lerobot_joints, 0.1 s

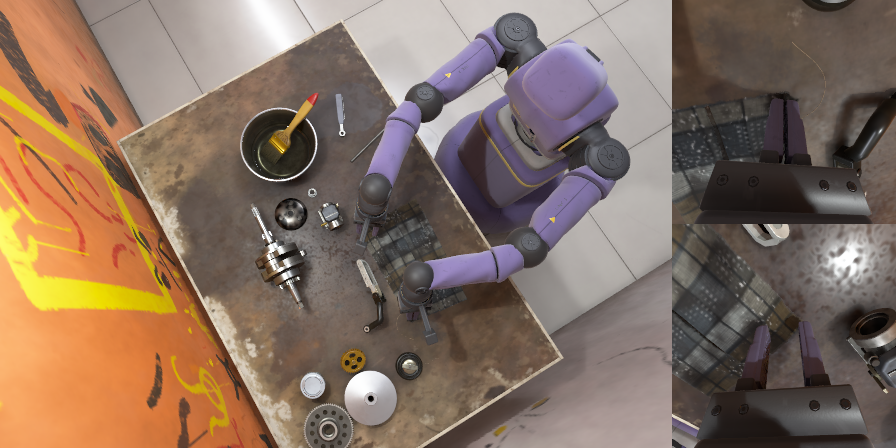R joints 111 0 -81 38 87 -78 -13, 578 18 33, 19 23 -95, 77 -63 0, 26. L joints 115 23 -100 45 -106 85 -90, 590 238 15, 18 37 -91, 91 -41 1, 2. Torso joints 25. Camera 729 160 1185, -8 -16 -98, -86 51 -1
{"right_j1.pos": 111.2, "right_j2.pos": 0.1, "right_j3.pos": -81.2, "right_j4.pos": 37.8, "right_j5.pos": 86.6, "right_j6.pos": -78.1, "right_j7.pos": -13.4, "right_grip.pos": 38, "left_j1.pos": 114.5, "left_j2.pos": 22.5, "left_j3.pos": -100.2, "left_j4.pos": 45.0, "left_j5.pos": -106.0, "left_j6.pos": 84.6, "left_j7.pos": -89.7, "left_grip.pos": 3, "t1.pos": 24.7}

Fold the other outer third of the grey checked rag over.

{"right_j1.pos": 110.4, "right_j2.pos": 0.5, "right_j3.pos": -81.5, "right_j4.pos": 37.8, "right_j5.pos": 85.7, "right_j6.pos": -76.7, "right_j7.pos": -10.4, "right_grip.pos": 43, "left_j1.pos": 114.2, "left_j2.pos": 22.5, "left_j3.pos": -100.2, "left_j4.pos": 44.8, "left_j5.pos": -106.0, "left_j6.pos": 84.2, "left_j7.pos": -89.8, "left_grip.pos": 5, "t1.pos": 24.4}
